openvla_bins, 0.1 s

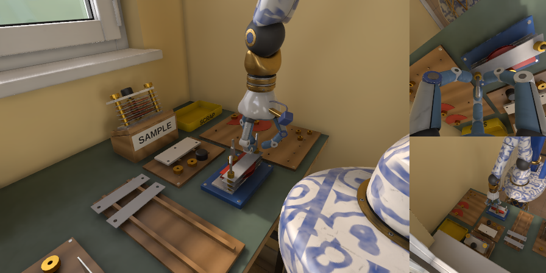R 125 27 564, 4 87 49, -99 -3 15, 23, tips 0 -20 133, 17 10 132, -17 10 132. Base. Camera 365, -5 -87 -49

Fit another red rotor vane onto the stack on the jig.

127 114 122 128 128 128 50 128 126 128 130 130 128 126 129 129 128 128 128
